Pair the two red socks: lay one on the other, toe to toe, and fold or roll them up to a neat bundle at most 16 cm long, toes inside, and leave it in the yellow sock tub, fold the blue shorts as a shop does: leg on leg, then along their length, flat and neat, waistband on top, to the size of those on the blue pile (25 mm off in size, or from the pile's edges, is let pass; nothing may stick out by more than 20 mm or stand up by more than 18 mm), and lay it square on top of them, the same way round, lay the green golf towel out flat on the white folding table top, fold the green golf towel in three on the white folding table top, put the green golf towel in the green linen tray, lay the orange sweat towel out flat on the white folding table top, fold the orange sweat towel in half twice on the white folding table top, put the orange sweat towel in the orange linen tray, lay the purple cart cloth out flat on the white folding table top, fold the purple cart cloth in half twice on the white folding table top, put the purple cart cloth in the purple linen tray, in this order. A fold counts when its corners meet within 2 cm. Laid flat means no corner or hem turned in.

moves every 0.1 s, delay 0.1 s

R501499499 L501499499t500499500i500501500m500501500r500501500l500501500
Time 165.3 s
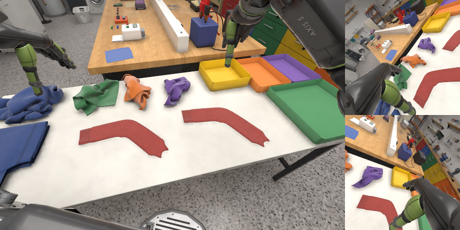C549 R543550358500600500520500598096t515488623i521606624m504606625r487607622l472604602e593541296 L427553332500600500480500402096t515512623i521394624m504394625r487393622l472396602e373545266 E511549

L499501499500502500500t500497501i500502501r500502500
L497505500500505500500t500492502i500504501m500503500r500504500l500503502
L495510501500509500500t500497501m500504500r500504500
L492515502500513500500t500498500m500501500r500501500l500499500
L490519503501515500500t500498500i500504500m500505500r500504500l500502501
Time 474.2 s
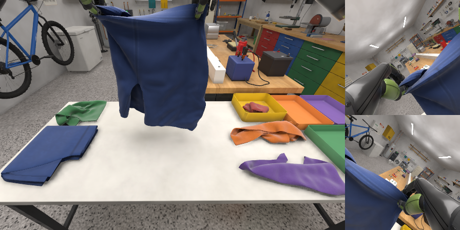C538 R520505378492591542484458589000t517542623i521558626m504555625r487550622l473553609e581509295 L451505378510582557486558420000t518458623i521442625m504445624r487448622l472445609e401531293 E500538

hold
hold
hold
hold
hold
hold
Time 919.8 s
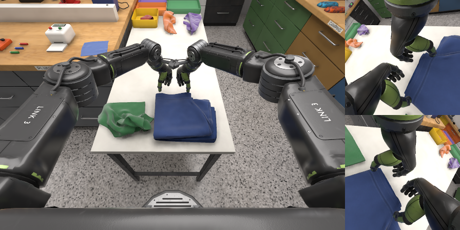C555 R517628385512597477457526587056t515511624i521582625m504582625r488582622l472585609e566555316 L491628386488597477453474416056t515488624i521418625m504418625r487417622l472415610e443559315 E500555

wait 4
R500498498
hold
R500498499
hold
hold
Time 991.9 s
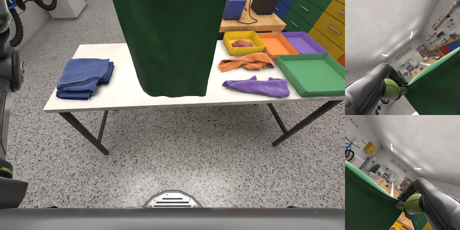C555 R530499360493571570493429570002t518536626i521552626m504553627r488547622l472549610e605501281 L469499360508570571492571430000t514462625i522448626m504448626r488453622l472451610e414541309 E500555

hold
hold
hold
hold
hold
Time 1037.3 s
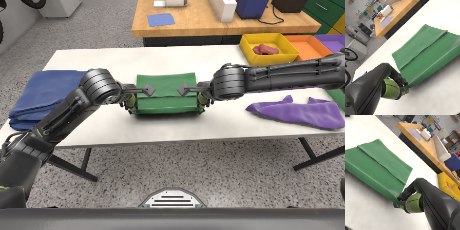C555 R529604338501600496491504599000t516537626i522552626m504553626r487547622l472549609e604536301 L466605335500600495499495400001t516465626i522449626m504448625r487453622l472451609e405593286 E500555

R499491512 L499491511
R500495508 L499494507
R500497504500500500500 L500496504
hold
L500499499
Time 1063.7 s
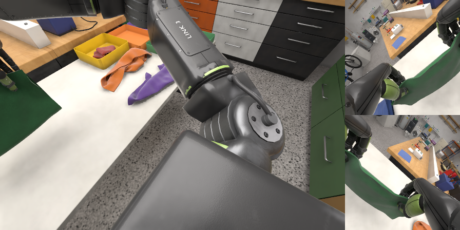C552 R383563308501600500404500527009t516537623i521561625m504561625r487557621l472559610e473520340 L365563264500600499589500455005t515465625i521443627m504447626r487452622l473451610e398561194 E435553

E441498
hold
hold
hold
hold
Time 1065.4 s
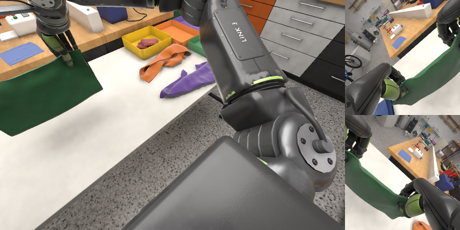C553 R433563356501600500428500570009t516537623i521561625m504561625r487557621l472559610e528520341 L396562326500600499557500418005t515465625i521443627m504447626r487452622l473451610e392561249 E464554

E628505
E602504
E569503
hold
hold
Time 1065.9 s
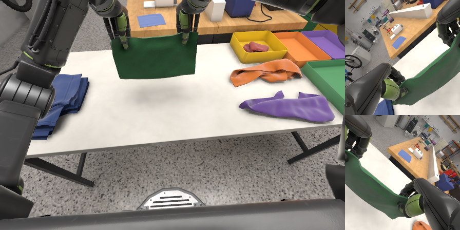C555 R515562374501600500480500598009t516537623i521561625m504561625r487557621l472559610e584520308 L467562370499600500500500400005t515465625i521443627m504447626r487452622l473451610e420561309 E498555

hold
hold
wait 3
B500499500
B500496500
B499492500
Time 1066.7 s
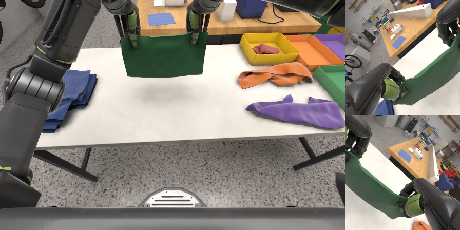C555 R519562373501600500483500599009t516537623i521561625m504561625r487557621l472559610e587520306 L472562371499600500497500400005t515465625i521443627m504447626r487452622l473451610e423561312 E500555

B499487500
B499482500
B499477500
B498473500
B498469500
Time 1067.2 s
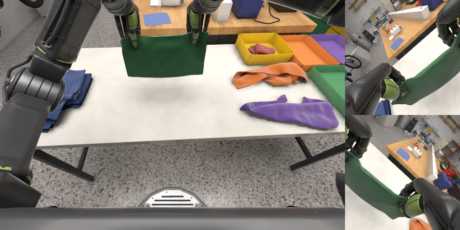C555 R519562373501600500483500599009t516537623i521561625m504561625r487557621l472559610e588520306 L472562371500600500497500400005t515465625i521443627m504447626r487452622l473451610e424561312 E500555

B498465500
B497461500
B497458500
B497454500
B497450500
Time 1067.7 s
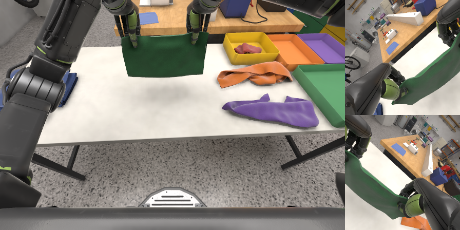C555 R519562373501600500483500599009t516537623i521561625m504561625r487557621l472559610e587520306 L472562371500600500497500400005t515465625i521443627m504447626r487452622l473451610e423561312 E500555

B496447500
B496444500
B496441500
B496439500
B496437500
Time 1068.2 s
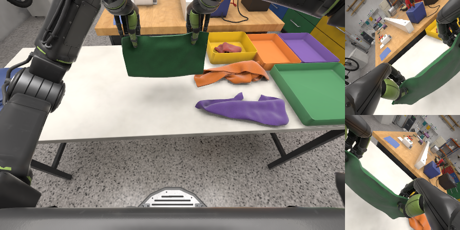C555 R519562373501600500483500599009t516537623i521561625m504561625r487557621l472559610e587520306 L472562371500600500497500400005t515465625i521443627m504447626r487452622l473451610e423561312 E500555

B496435500
B496433500
B495432500
B495431500
B495430500
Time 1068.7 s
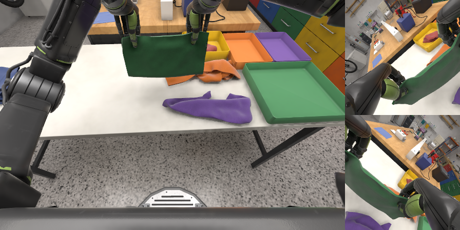C555 R519562373501600500483500599009t516537623i521561625m504561625r487557621l472559610e587520306 L472562371499600500497500400005t515465625i521443627m504447626r487452622l473451610e423561311 E500555

B495430500
B495430500
B496430500
B496430500
B495431500
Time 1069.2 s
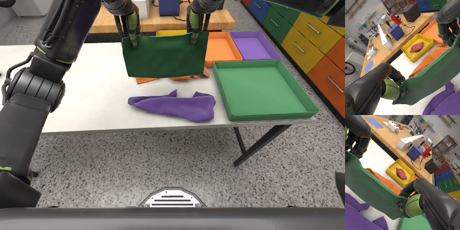C555 R519562373501600500483500599009t516537623i521561625m504561625r487557621l472559610e587520306 L472562371499600500497500400005t515465625i521443627m504447626r487452622l473451610e423561312 E500555

B495432500
B496434500
B496436500
B496438500
B496440500
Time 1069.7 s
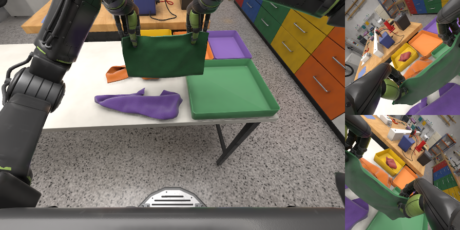C555 R519562373501600500483500599009t516537623i521561625m504561625r487557621l472559610e586520306 L472562371499600500497500400005t515465625i521443627m504447626r487452622l473451610e422561312 E500555

B496443500
B496446500
B496448500
B497452500
B497456500
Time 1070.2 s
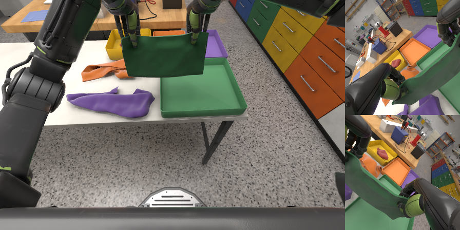C555 R519562373501600500483500599009t516537623i521561625m504561625r487557621l472559610e586520306 L472562371499600500497500400005t515465625i521443627m504447626r487452622l473451610e422561312 E500555

B497459500
B498463500
B498467500
B498471500
B498476500
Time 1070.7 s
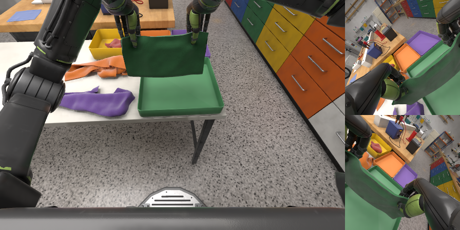C555 R519562373500600500483500599009t516537623i521561625m504561625r487557621l472559610e586520306 L472562371499600500497500400005t515465625i521443627m504447626r487452622l473451610e422561312 E500555

B499481500
B499485500
B499489500
B500494500
hold
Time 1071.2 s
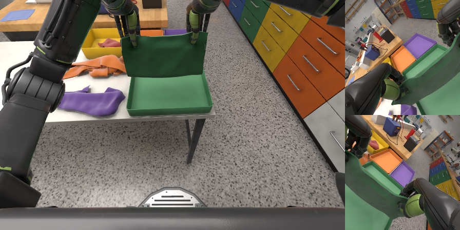C555 R519562373501600500483500599009t516537623i521561625m504561625r487557621l472559610e586520306 L471562371499600500497500400005t515465625i521443627m504447626r487452622l473451610e422561311 E500555

hold
hold
hold
hold
hold
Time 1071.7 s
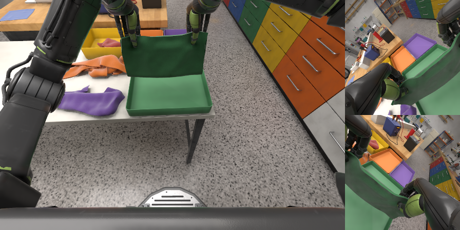C555 R519562373501600500483500599009t516537623i521561625m504561625r487557621l472559610e587520306 L472562371499600500497500400005t515465625i521444627m504447626r487452622l473451610e423561311 E500555

hold
hold
hold
hold
hold
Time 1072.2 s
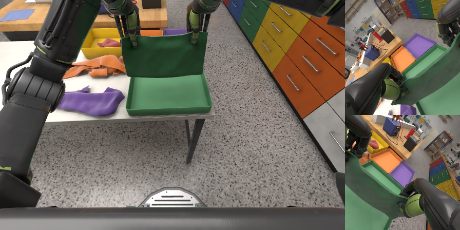C555 R519562373501600500483500599009t516537623i521561625m504561625r487557621l472559610e587520306 L472562371499600500497500400005t515465625i521443627m504447626r487452622l473451610e423561312 E500555

hold
hold
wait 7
R501503497 L501503497
R502508495 L502508494
R503513493 L503513492
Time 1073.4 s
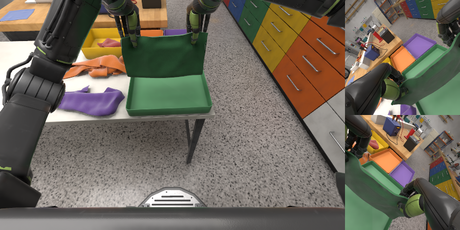C555 R519563373501600500483500599009t516537623i521561625m504561625r487557621l472559610e587520306 L472563371499600500497500400005t515465625i521444627m504447626r487452622l473451610e423561311 E500555

R504516492 L503516492
R504519492 L503519491
R504520492 L503521491
R503521493500499501500 L503522493
R501521494 L502521494
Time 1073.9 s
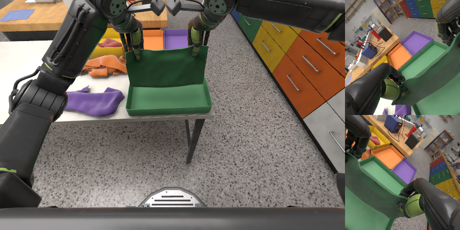C555 R521572370501600500483500599009t516537623i521561625m504561625r487557621l472559610e591524305 L473573367499600500497500400005t515465625i521443627m504447626r487452622l473451610e421569309 E500555

R501522496e502508501 L501522495500499499500
R500523497l500499500e501507502 L499523496
R500522498 L499522498500500500500
R500520500 L500519501
R501518507499501499500 L500518508498500500500
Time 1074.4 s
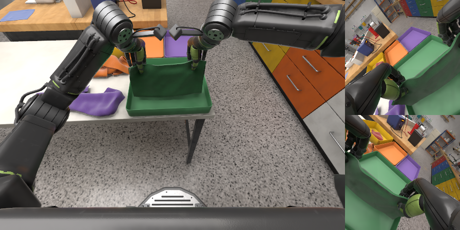C555 R521586368500600500482500598009t516537623i521561625m504561625r487557621l472558610e593530306 L474586365500600500498500400005t515465625i521444627m504447626r487452622l473451610e418577305 E500555

R500515516497500499500 L499515515497500500500
R499514520496500500500 L498514520497500500500
R499513521497500500500 L499514521497500500500
R500512520498500499500 L499513520497500500500
R500513518498500499500 L499512518497500500500
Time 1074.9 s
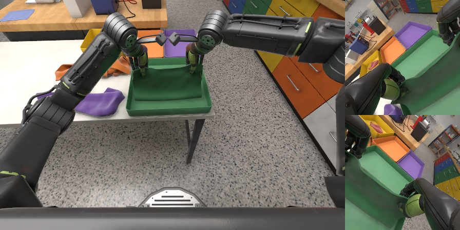C555 R521595376501600495483505598009t516537623i521561625m504561625r487557621l472558610e588535310 L474595374500600495498495400005t515465625i521444627m504447626r487452622l473451610e421579305 E500555

R500513517498500500500 L499513517
R500514517498500500500 L499513518498500501500
R499514517498500499500 L499514518
R499514517498500499500 L499514518499500500500
R499515517 L499515517498500500500
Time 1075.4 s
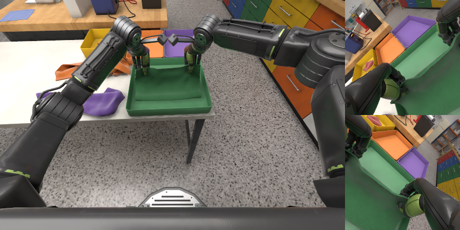C555 R521603386502599490483511598009t516537623i521561625m504561625r487557621l472558610e579542314 L473603384499599489498489401005t515466625i521444627m504447626r487452622l473451610e427577308 E500555

R500515517499500500500t500510497m500497499 L499515516498500500500
R500515515499501500500 L500516515499500500500
R500516514499501500500 L500516514
R500515511i500493498m500496499r500499500 L499514511500500500500
R499513508 L500512508
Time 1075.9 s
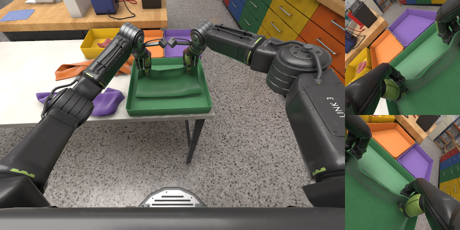C555 R520612396502599486483514598009t516537623i521561625m504561625r487557621l472558610e568550316 L473613393500599486498486401005t515466626i521444626m504447626r487452622l473451610e434576310 E500555

R499509505 L500509505
R500506502r500499500l500499500 L500506503
R501503500i499492498 L500503501
hold
Rt500511497 L500499498
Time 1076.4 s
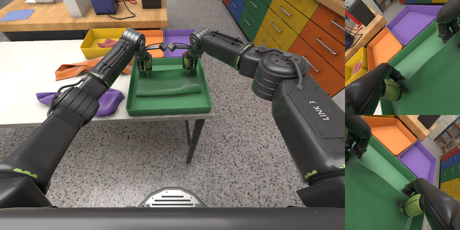C555 R520618399502599486483514598008t516537623i521560625m504560625r487556622l472557610e562554316 L473618396500599486498486401005t515466626i521444626m504447626r487452622l473451610e438576311 E500555

Rr500499500
Rm501496498
Rr500498500l500499500
Rt501512496i500491497m501495498
R500499499501500500500 L500499500501500500500t502483494i500510496m501505497r500499500l499499500
R500499500 L500499501t501489497i500506498m501502498r500496500l499495500
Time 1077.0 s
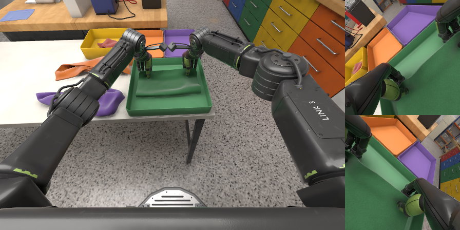C555 R520618399502599487483514598008t516537623i521560625m504560625r487554622l472556610e562554316 L473618396500599486498486401005t515466625i521444627m504447626r487452622l473451610e438576311 E500555

R500499501502500500500t500509497i500493498m500496499r500501500l500501500 L500499502502500500500t500501499i500496499m500492499r500488500l498488500
R499499502503500500500t499502499i500497499m500499499r500504500l500504500 L501498503504500500500t500498499i499499499m500497499r500493500l500492500
R500499503504499500500t499491501i500506500m500507500r501511500l500512500 L501499503504500500500t500509499i499489499m500487499r500487500l499485500
R499499503505499501500t499495501i500502500m500502500r501506500l500506500e501499500 L500499504504500500500t500504499i499494499m500493500r500497500l501494500
R500500503505500501500t499483501i500513500m500514500r501510499l500515500 L500499505505500500500t500513498i499486498m500486499r500486500l501487500
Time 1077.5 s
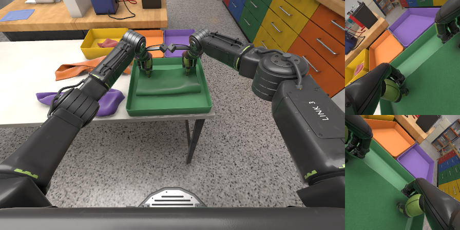C555 R520618401502600492482508598015t515533624i521563625m504563625r487561622l472563610e563554316 L473618399500600491498491400017t515470625i521437626m504438625r487440622l471437610e438576310 E500555

R500499504504500501500t499491500i500505500m500504500r500503500l500504500 L500499504505500500500t500504499i500496499m500496500r500494500l501497500
R500499503504500501500t500486500i500512500m500512500r500513500l501511500 L500499503504500500500t500511500i501490500m500489500r500485500l500488500
R499499502t500498500i500501500m500501500r500504500l501501499 L500499503503500500500t500503501i501498501m500497501r500494500l500494499
R499499501503500500500t501490500i500508500m500509500r500511500l500511499 L500499502503500500500t500508501i500492501m500491500r500490499l500489499
R499499500t500491499r500508500
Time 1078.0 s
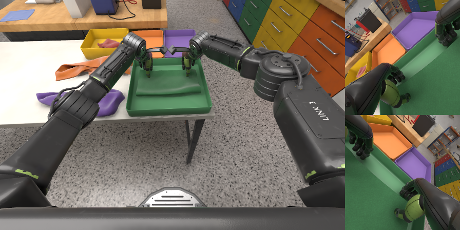C555 R519618404500600498482502598039t515519625i521573626m504573626r488572622l473573609e564554316 L473618402500600499498499400040t515481624i521425625m504426626r487425622l472424609e437578310 E500555

Rt501491499 Lt500505500
R500499499t500494499 L500499499t500504500
hold
hold
R500494499502501501500t500500501 L500494500502500500500
